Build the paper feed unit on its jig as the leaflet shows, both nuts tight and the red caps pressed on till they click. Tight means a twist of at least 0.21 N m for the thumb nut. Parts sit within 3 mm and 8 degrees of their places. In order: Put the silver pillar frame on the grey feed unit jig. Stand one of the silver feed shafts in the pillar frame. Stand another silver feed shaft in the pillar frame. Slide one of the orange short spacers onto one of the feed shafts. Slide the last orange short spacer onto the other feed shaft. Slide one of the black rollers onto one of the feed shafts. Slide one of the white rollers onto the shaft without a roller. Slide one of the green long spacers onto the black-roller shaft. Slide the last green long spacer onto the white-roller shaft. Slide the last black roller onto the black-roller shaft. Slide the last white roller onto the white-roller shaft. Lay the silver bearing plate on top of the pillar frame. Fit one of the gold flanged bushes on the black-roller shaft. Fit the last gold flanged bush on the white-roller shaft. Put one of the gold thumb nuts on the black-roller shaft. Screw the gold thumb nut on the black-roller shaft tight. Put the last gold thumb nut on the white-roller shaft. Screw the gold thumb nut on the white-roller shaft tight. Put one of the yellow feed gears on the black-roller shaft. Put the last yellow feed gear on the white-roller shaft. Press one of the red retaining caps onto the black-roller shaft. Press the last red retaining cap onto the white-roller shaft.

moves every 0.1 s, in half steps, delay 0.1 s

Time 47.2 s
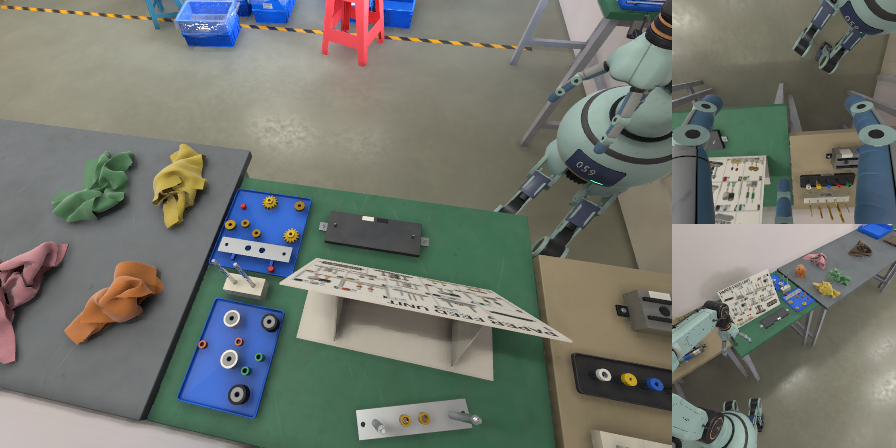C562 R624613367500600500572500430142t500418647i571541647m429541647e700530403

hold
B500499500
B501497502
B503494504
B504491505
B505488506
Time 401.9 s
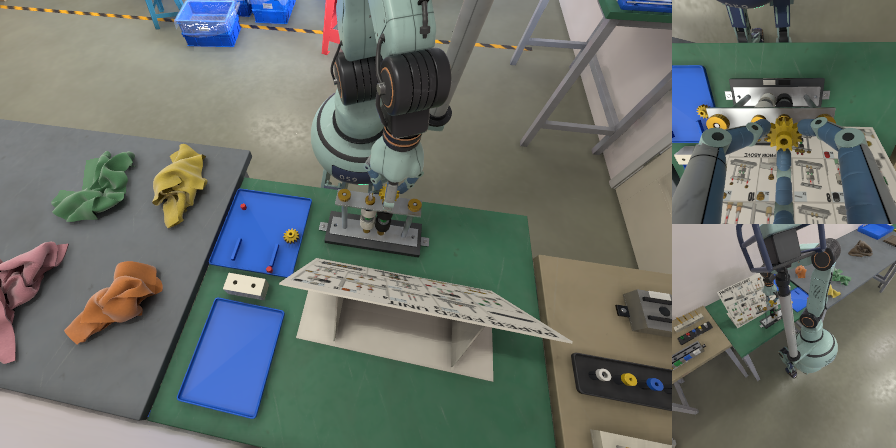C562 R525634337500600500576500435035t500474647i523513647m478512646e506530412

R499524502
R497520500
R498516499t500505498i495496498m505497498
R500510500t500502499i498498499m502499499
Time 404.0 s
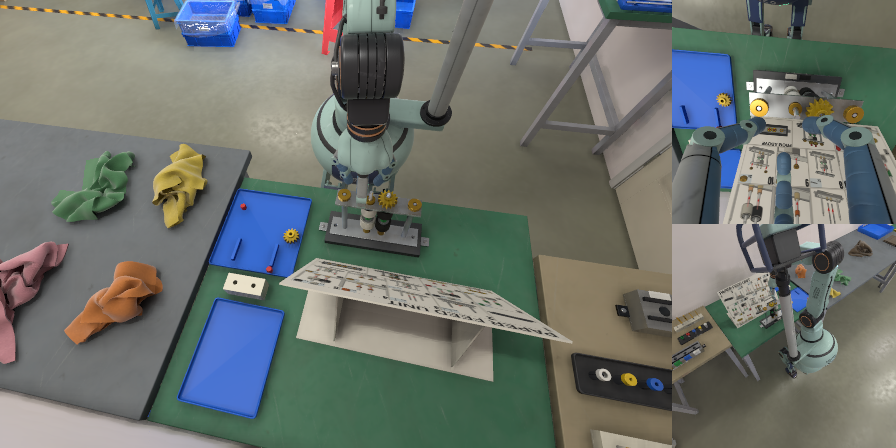C562 R508627336501600500582499443048t500468647i528516646m472516646e510530416

R401532501500478503500
R406552504500476503500
R413568504500476503500
R426580504500478503500
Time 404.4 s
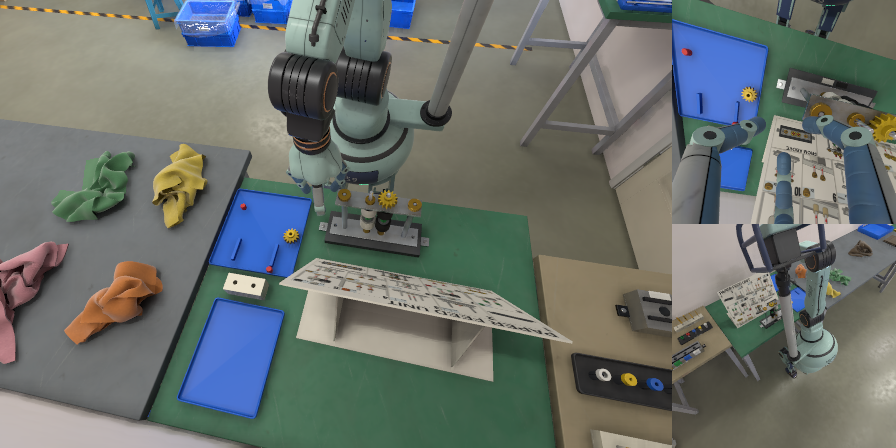C562 R487635336501600500591499458048t500468647i528516646m472516646e514530408

R439588503499478502500
R446592500499478502500
R448596497499480504500
R456592493499484504500
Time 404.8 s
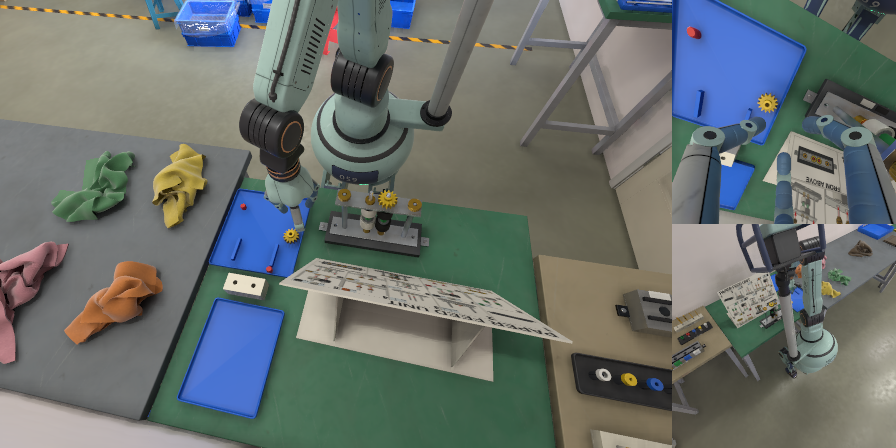C562 R474654336501600500596499473048t500468647i528516646m472516646e508532393

R467578494499488502500
R480556498499492502500
R492536501499494502500
R499520502
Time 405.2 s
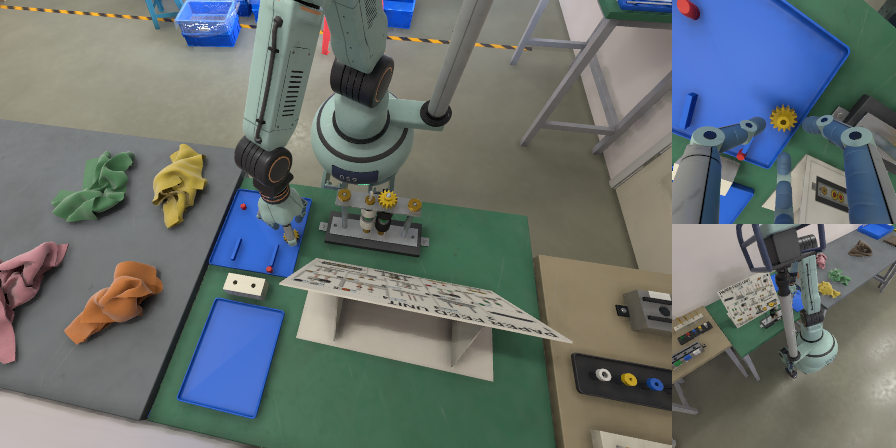C562 R467669335501600500598499481048t500468647i528516646m472516646e499537379

R500510500
R498504499
hold
hold
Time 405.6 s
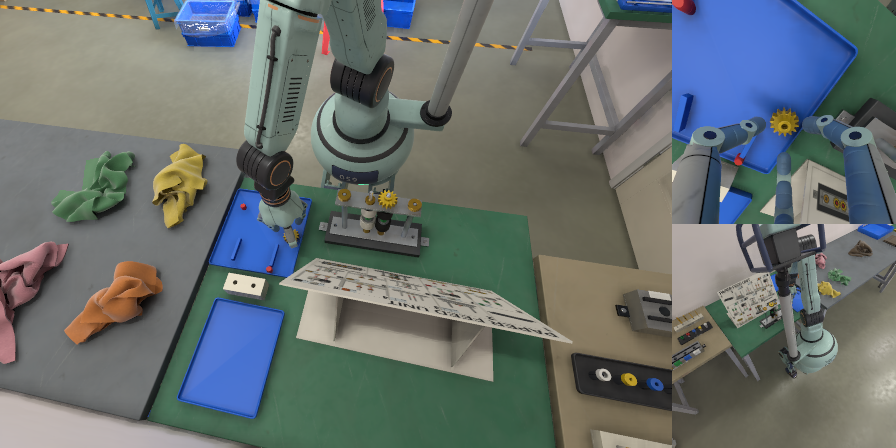C562 R467671335500600500598500482048t500468647i528516646m472516646e498538377

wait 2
R501510506
R500518510
R499526509
R499528504
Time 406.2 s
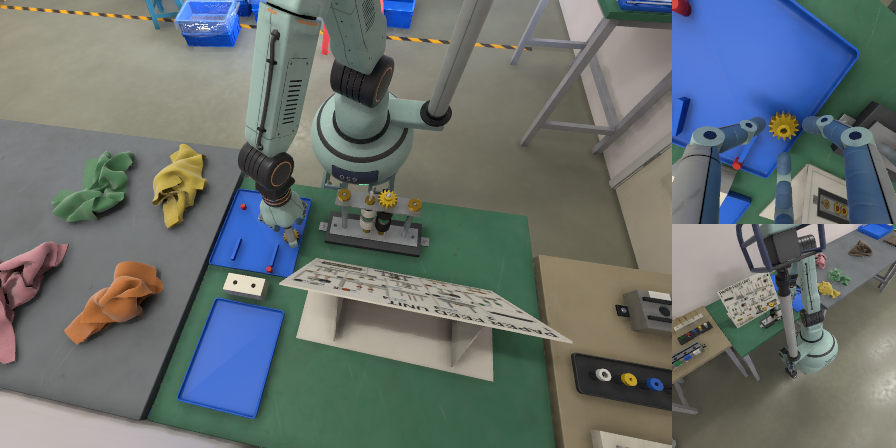C562 R467673337500600500598500482048t500468647i528516646m472516646e497539376

R500528500
R498522499
R498514499
hold
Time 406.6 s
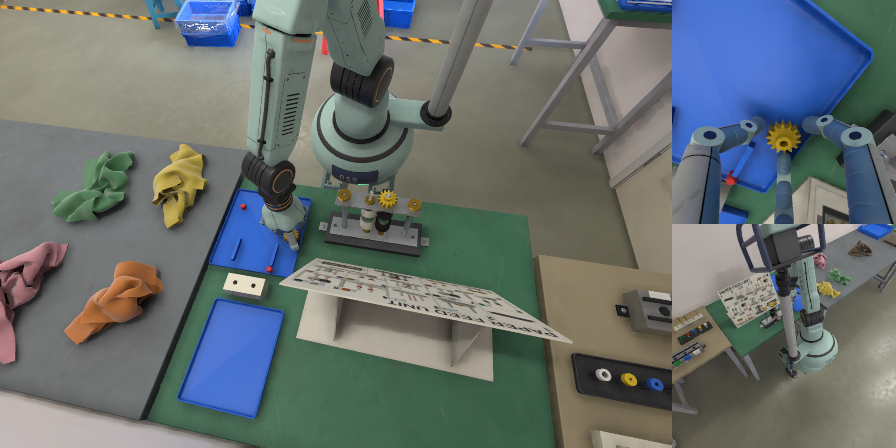C562 R467678337500600500598500482048t500468647i528516646m472516646e494541372

R500502500t500501500
Rt500504499i495497499m505497499
Rt500508498i491494497m509495497
Rt500509497i489493496m511494496
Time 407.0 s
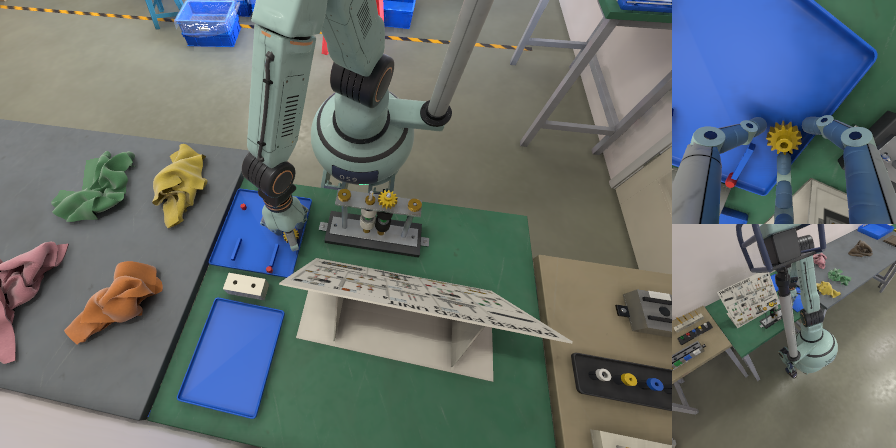C562 R467679337500600500598500482044t500470646i526515646m474515646e494542372

Rt500508498i491495497m509495497
Ri492495498
hold
hold
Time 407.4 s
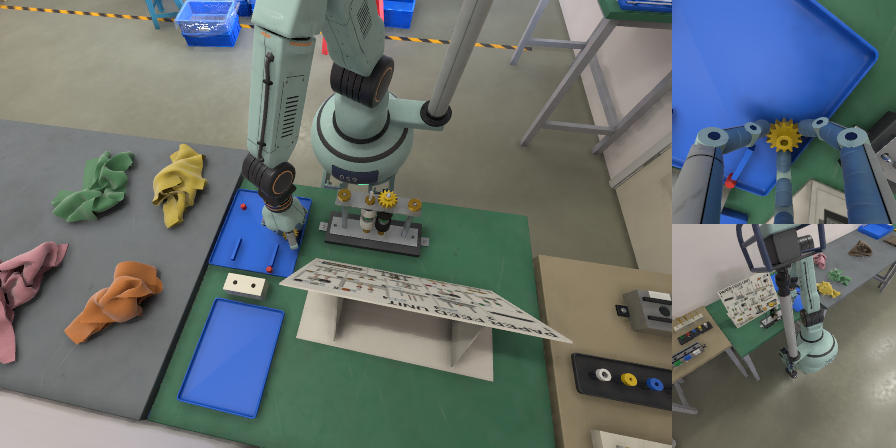C562 R467679337500600500598500482035t500474645i523513645m478512645e494542372

R503476500i492495497
R506450499
R519426494
R533412489
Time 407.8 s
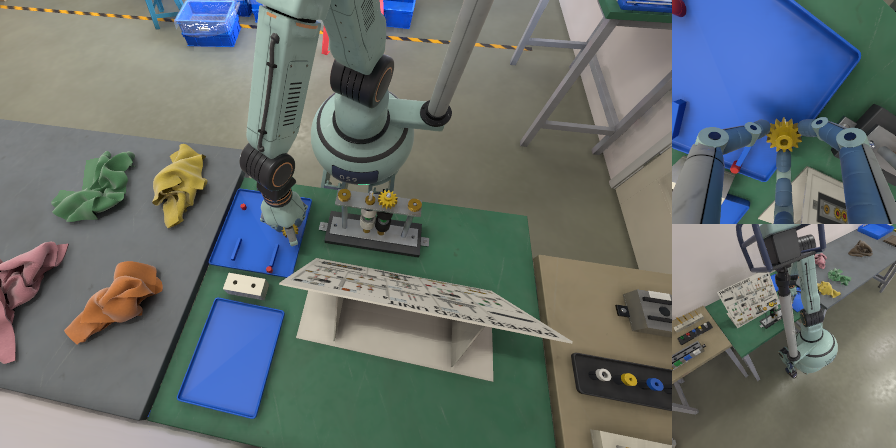C562 R468672337500600500598500482035t500474645i523513645m478512645e497539376

R537404492500502500500
R540402496
R542402496501502498500
R548404495
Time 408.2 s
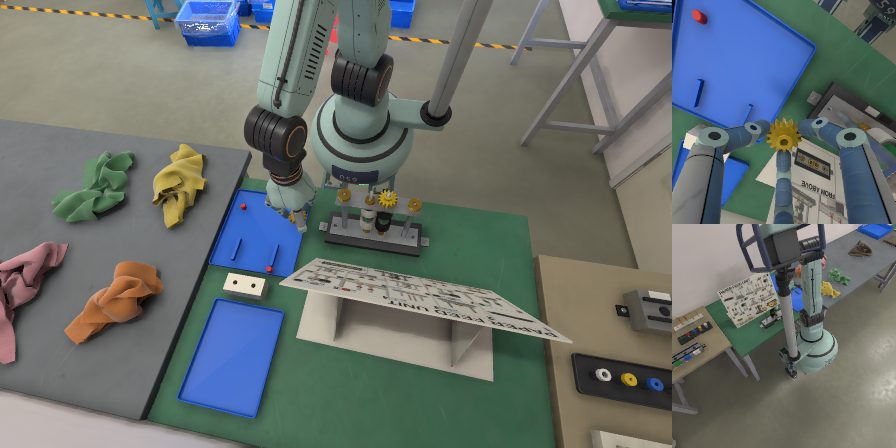C562 R476651335499600499598500481035t500474645i522513645m478512645e507532392

R558414498501502498500
R569424500501504498500
R580436501
R590448501
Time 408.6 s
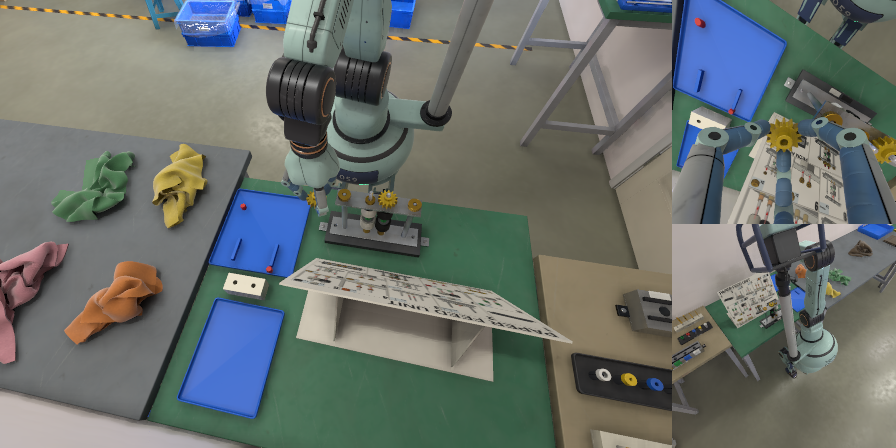C562 R490633335499600499598501479035t500474645i522513645m478512645e513530407

R589466500501502498500
R580480498
R558494498
R538502498i492494496m507498498
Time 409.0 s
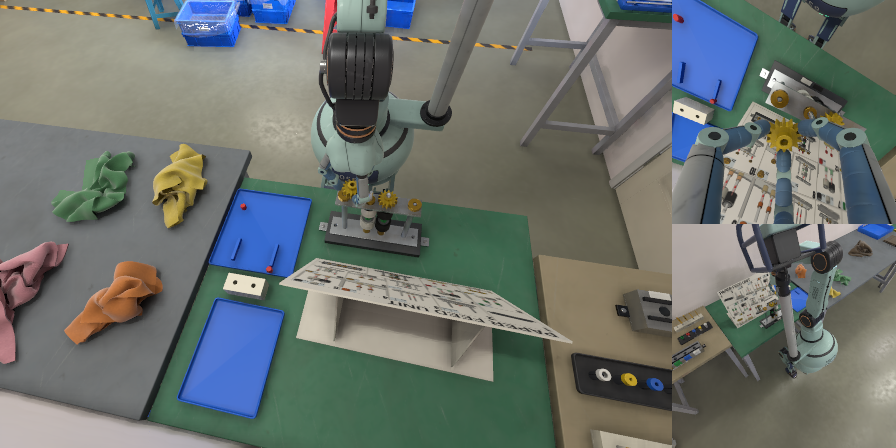C562 R507626335499600500598501478035t500474645i522513645m478512645e511530415

R521504498
R510504500
hold
hold
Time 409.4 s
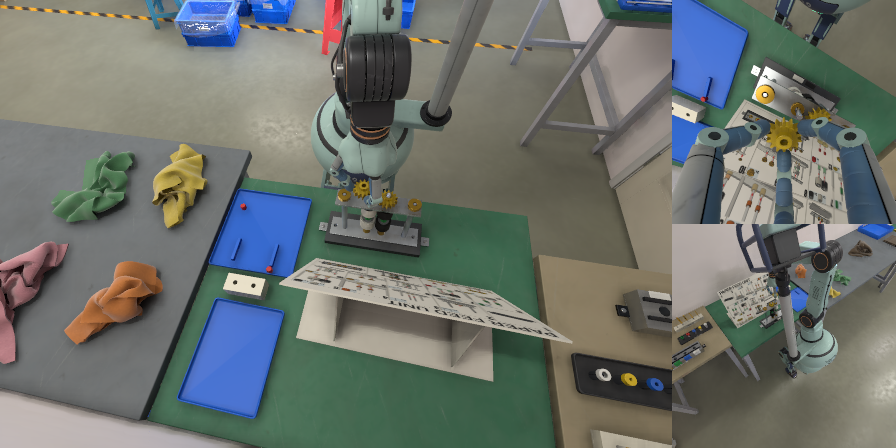C562 R511627335500600500598500478035t500474645i522513645m478513645e509530415

hold
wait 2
R510504507500490500500
R518508516500480500500
R517510517500478500500
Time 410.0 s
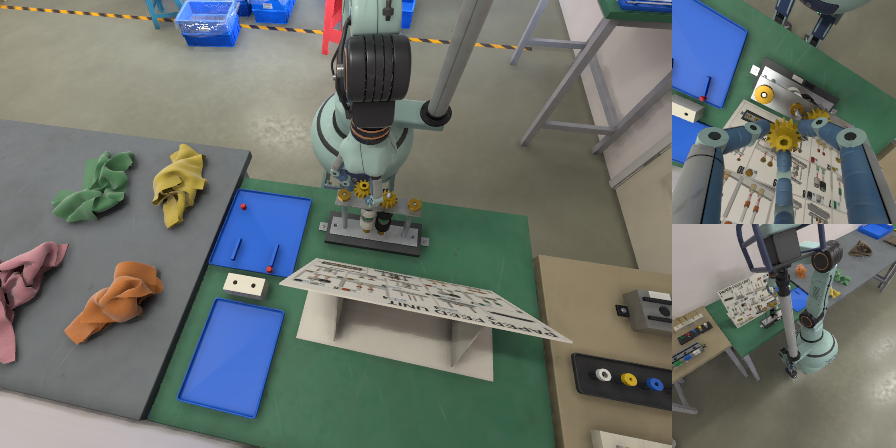C562 R512627335500600500598500481035t500474645i522513645m478513645e509530415

R514512515500482500500
R509514511501490498500
R504514508501494498500
R500512503
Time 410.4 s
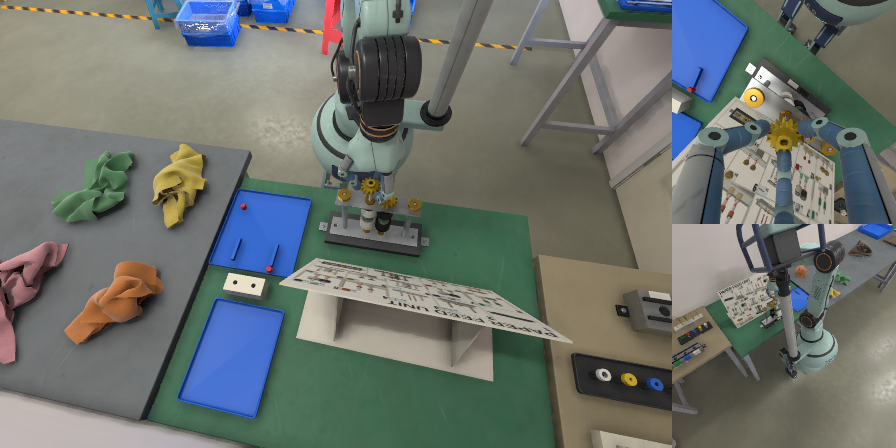C562 R515630339500600500600500494035t500474645i522513645m478513645e508530417

R499514502
R500516500
R501518498
R501518498
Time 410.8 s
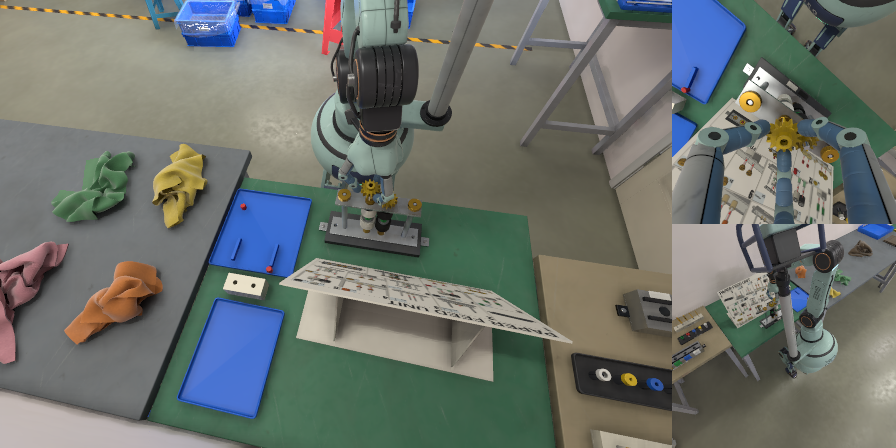C562 R515633339500600500600500495035t500474645i522513645m479513645e508530415

R501518498m505497499
R501516498
R502512501t500507498i494494498m503497499
R502512501
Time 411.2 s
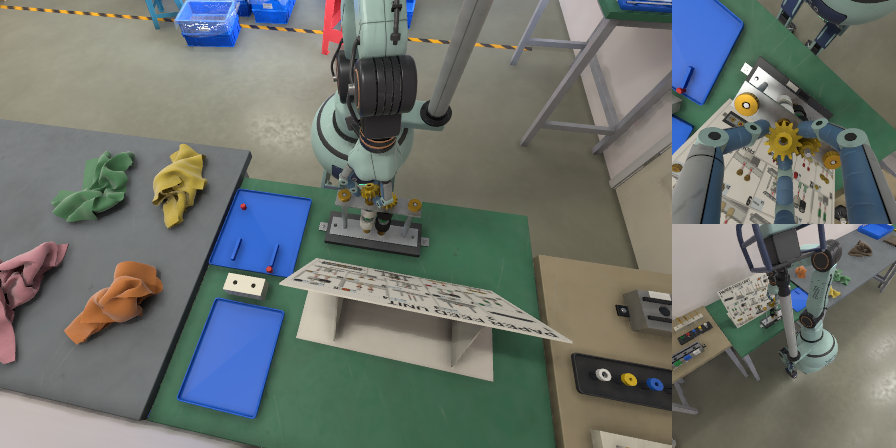C562 R515636339500600501600500495031t500474645i521514644m483511644e508530413

R501512498
R502512497
R501512498t500505498i496494498
Rt500501500i499499500
